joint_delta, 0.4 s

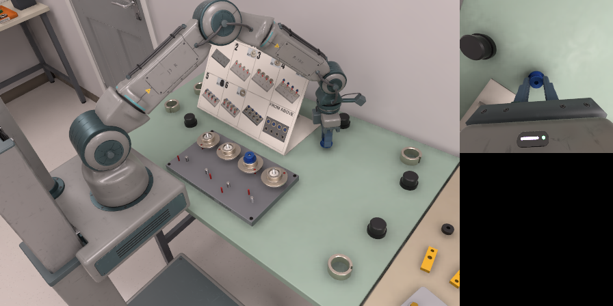R joints 12 59 -21 78 25 48 4, 618 -255 31, 0 1 -100, -71 -71 0, 27. Torso joints 611. Base. Camera -169 -729 850, 47 56 -68, 68 -72 -12

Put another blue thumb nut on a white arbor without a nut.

R494389502589458514370473 T501
